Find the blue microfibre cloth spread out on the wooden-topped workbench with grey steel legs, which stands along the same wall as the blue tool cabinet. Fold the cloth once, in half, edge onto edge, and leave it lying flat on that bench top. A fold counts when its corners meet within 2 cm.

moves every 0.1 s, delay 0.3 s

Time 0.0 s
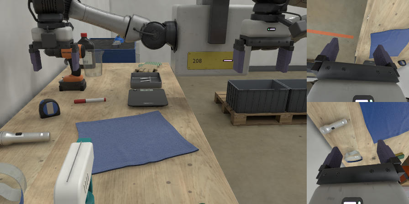C521 R432547433500600500600500506094e411505512 L562540403500600500400500495094e635508437

hold
R500498500 L500498500
R500493500e500493500 L500493500e500493500
R500486500e500486500 L500486500e500486500
R500480500e500481500 L500480500e500481500
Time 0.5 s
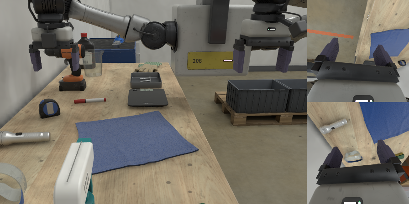C521 R432547433500600500600500506094e411505512 L562540403500600500400500495094e635507438

R500476500e501478500 L500476500e499478500
R500475500e501477500 L500476500e499477500
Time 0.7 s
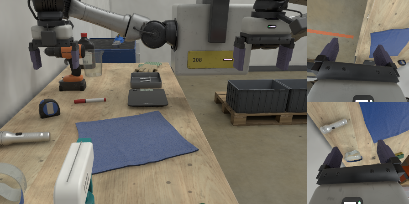C521 R432544433500600500600500506094e411502512 L562537403500600500400500495094e635504438

R500478500e500479500 L500479500e500479500
R500479500e500479500 L500479500e500479500
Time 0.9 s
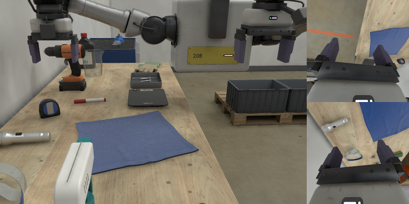C521 R432539433500600500600500506094e411497512 L562532403500600500400500495094e635500438

R500480500e500479500 L500479500e500479500
R500480500e500479500 L500479500e500479500
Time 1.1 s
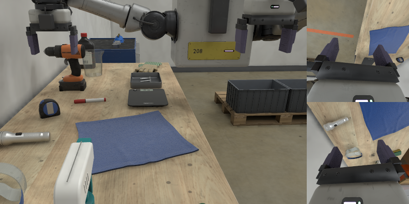C521 R432534433500600500600500506094e411492512 L562527403500600500400500495094e635495438

R500481500e500480500 L500481500e500480500
R500481500e500481500 L500481500e500481500
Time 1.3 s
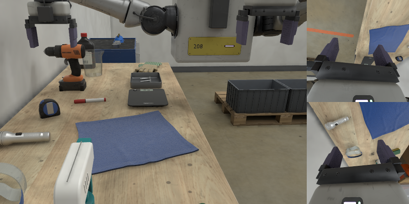C521 R432529433500600500600500506094e411488512 L562522403500600500400500495094e635490438

R500480500e500481500 L500480500e500481500
R500480500e500481500 L500481500e500481500
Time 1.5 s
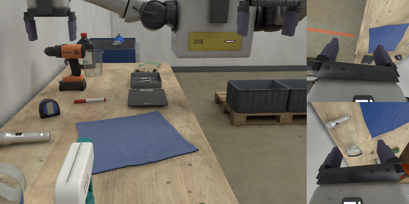C521 R432525433500600500600500506094e411483512 L562518403500600500400500495094e635486438

R500482500e500481500 L500482500e500481500
R500483500e500481500 L500482500e500482500
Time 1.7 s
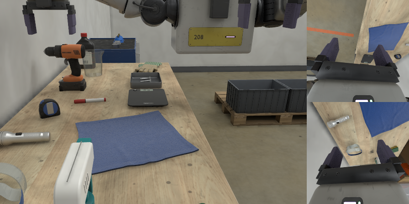C521 R432520433500600500600500506094e411479512 L562513403500600500400500495094e635482438

R500485500e499483500 L500485500e501483499
R500492500e499489500 L500492500e501489499
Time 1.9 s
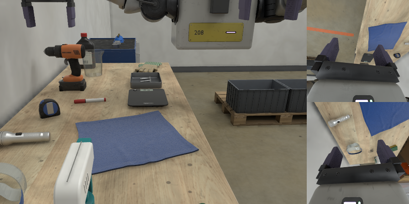C521 R432516433500600500600500506094e411475512 L562510403500600500400500495094e635477438

hold
hold
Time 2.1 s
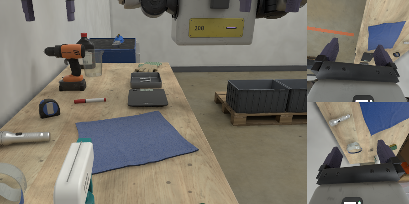C521 R432513433500600500600500506094e411471512 L562506403500600500400500495094e635474438

R500499500
hold
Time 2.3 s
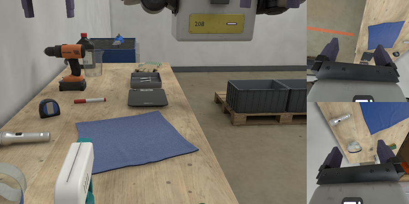C521 R432513433500600500600500506094e411470512 L562506403500600500400500495094e635473437

hold
B496500496
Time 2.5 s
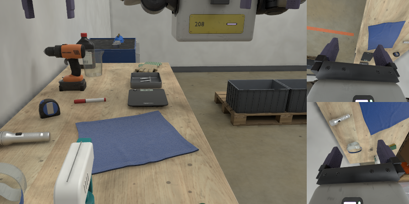C521 R432512433500600500600500506094e411470512 L562506403500600500400500495094e635473438

B484500486
B470500475
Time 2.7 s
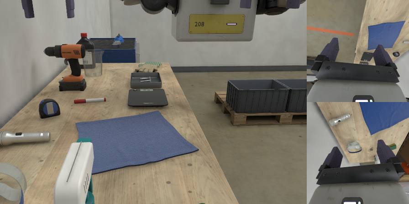C521 R432512433500600500600500506094e411470512 L562505403500600500400500495094e635473438

B463499470
B468499474
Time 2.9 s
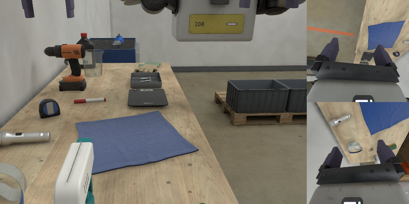C521 R430512437500600500600500504094e411470517 L560505405500600500400500496094e633473439

B483499486
hold
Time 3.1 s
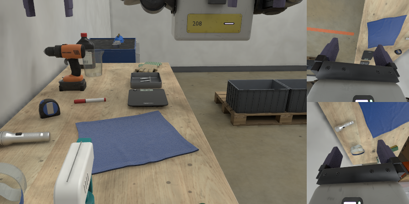C521 R425512452500600500600500499094e410470532 L553506414500600500400500501094e628473443

hold
hold
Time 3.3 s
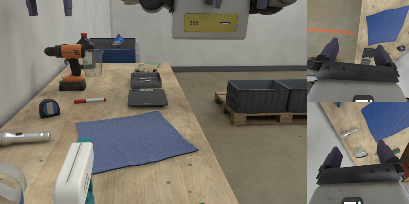C521 R423513461500600500600500497094e409470541 L550506420500600500400500504094e625473446

hold
hold
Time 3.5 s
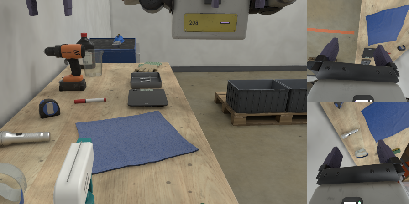C521 R423512459500600500600500497094e409470540 L550505418500600500400500503094e625473446

hold
hold
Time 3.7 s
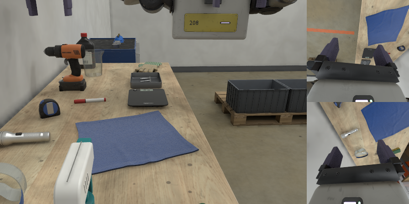C521 R423512459500600500600500497094e409470540 L550505418500600500400500503094e626473446

R503501501500492500495 L490501516500505500495
R506502503500484500489 L479503531500509500489
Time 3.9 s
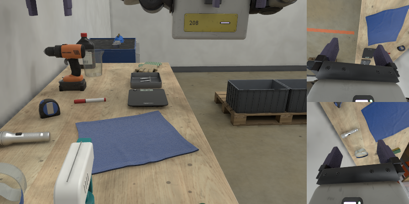C521 R423512459500600500600500497094e409470540 L550505418500600500400500503094e625473446

R506505504500481500500 L475506538500511500500
R506507503500481500484 L476508537500511500487
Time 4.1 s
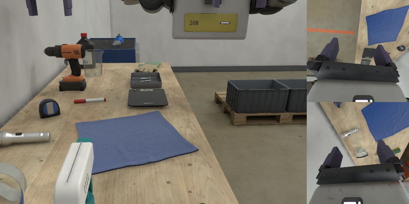C521 R424513459500600500600500502094e409470540 L548505420500600500400500506094e625473446

R507510502500481500500 L476510536500512500500
R507512503500481500492 L476512535500511500494e481502499
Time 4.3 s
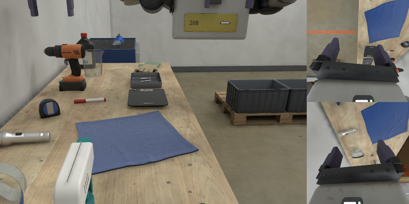C521 R425513460500600500599500516090e408472540 L543507429500600500401500514083e622473446

R507514503500481500500 L477515535501511500500e480501500
R507516503500482500495 L477517535501511500495e479505499
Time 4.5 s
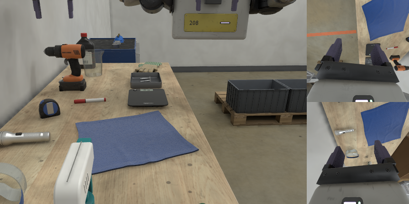C521 R426515461500600500595500530078e408475540 L537509437500600500403500523078e618474445

R506518503500482500500 L478519534500511500500e477508499
R506520503500481500495 L478521533500511500495
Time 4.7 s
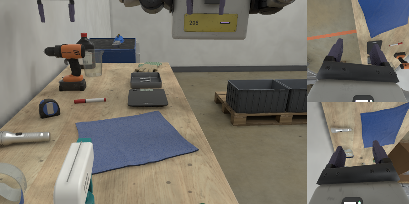C521 R428518461500600500590500544073e407478540 L532512444500600500405500531072e614474445

R506522502500481500500 L479525532500511500500
R506523502500481500494 L479526531500511501494
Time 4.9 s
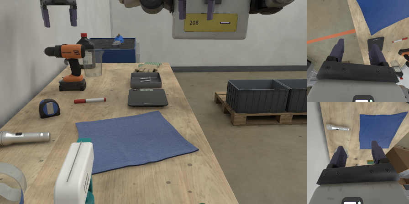C521 R429522462500600500583500556068e406480541 L527516452500600500408500539067e608475445

R505525503500482500500 L480528530500512500500
R505527503500482499495 L481529529501512500495
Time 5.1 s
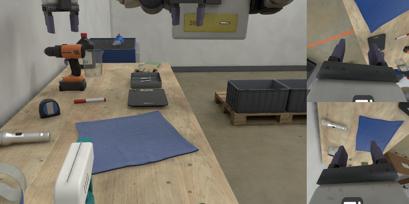C521 R431527462500600500574500567063e406482541 L523522459500600500411500546062e603478445

R505529502500481500500 L482531528501511500500
R505531502500481500495 L483534526500511500495
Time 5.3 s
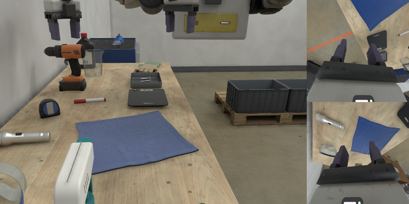C521 R432533463500600500564500577057e406483541 L518528465500600500416501554056e597481445

R505532502500481500500 L484535524500511500500
R504533502500482500495 L485536523500511501496e477517506
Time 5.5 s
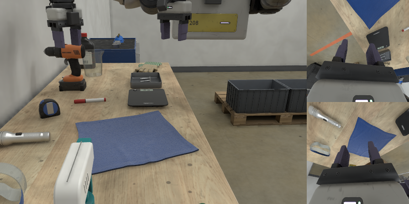C521 R433539464500600500552500585052e406484540 L514535471500600500421500561051e591485446

R504535502500482500500 L486538521500511501500
R504536502500481500500 L487539520500511500500
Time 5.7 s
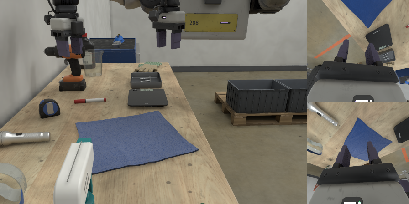C521 R434546464500600500539500592047e405486539 L510542477501600500426500568046e586490447

R503537501500481500500 L489540518500511500500
R502538501500482500500 L490541516500511500500
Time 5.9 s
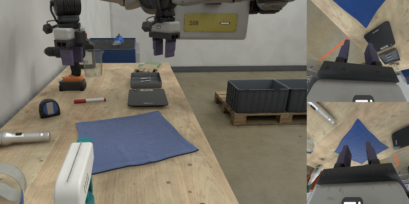C521 R435554464500600500526500597042e405490538 L507551481500600500432500574042e581493448

R503540501500482500500 L492543513500511500500
R502540501499481500500 L493543511500511501500
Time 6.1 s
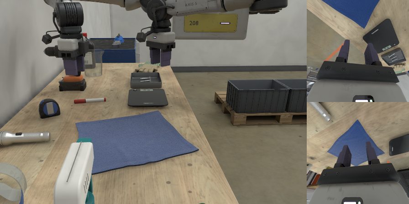C521 R435562465500600500512500599042e404494537 L505559486500600500439500579042e577499450

R502539501499482500500 L494542508500511501500e492534508
R501537500500483500500 L496541506500510500500e497545509
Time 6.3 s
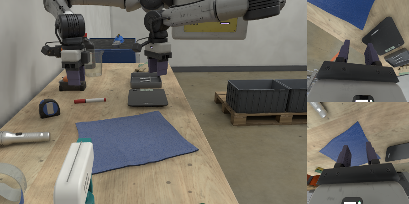C521 R436571465500600501498499600042e404499536 L503569489501600500446500584042e573505452

R501537500500484500500 L497540505500510500500e503550510
R501534501500486500500 L499537503500509500500e506546510
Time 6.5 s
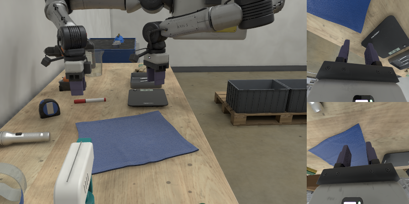C521 R436579465500600500484500599042e404505535 L501578490500600500453500588042e571512453

R501520501500491500500 L500523501e504528507
R500506500
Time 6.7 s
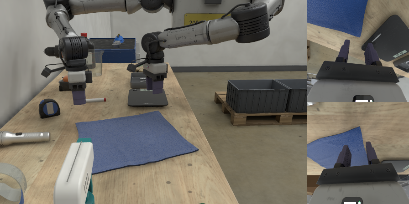C521 R436588465500600500471500596042e405511534 L501587491500600500460500592042e572522456

hold
hold
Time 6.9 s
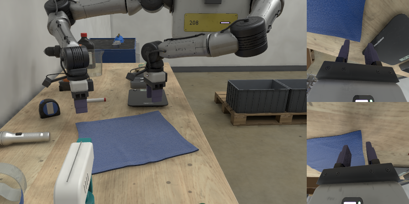C521 R437593466500600501464500593042e406515534 L501593492501600500464500593042e572530457

R501512499 L501512499e503514504
R501523498 L501523498500501501500e506526508
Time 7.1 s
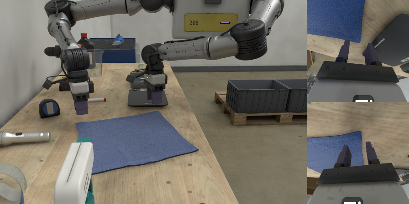C521 R436593465500600500464500593042e406515534 L500593492500600500464500593042e573530457

R501526499 L502526499e505524508
R500522499 L501522500
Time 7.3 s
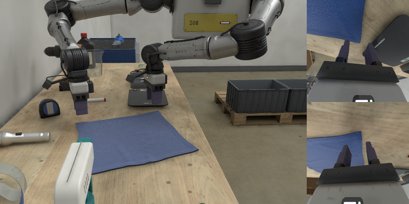C521 R436595465500600500464500593042e406516534 L500595491500600500464500593042e573532458

R499517499499500501500 L499516500
R500511500 L499511500e501511505
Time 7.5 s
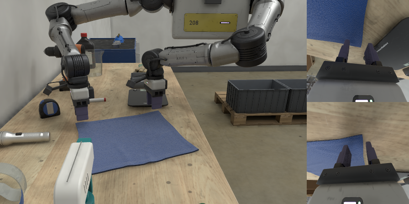C521 R437601465500600500464500593042e407521533 L501601491500600500464500593042e575537460

R501506501 L500506500e502509504
Le501505502
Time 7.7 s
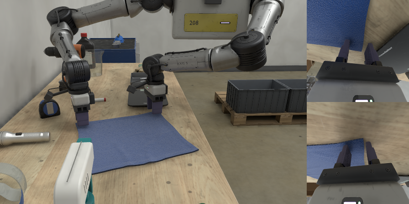C521 R436604464500600500464500593042e408524533 L501605491500600500465500594042e575540461

L501503500500500500500
hold
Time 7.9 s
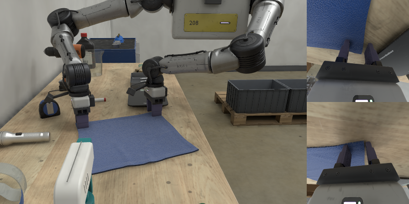C521 R437605464500600499464501593042e408524533 L501605491500600500464500593042e575541462

R501503501501501500492 L501503500500500500491
R501502500 L501502499
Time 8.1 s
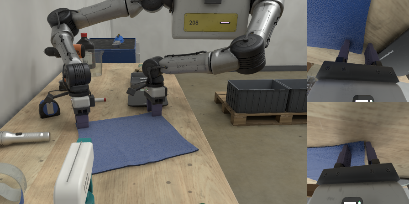C521 R437605464500600499464501593042e408524533 L501605491500600499464500593042e575542462

R501502499501500500483 L501502498501500500482
R502502498 L502502497
R502502499501500500490 L502502496501500500473
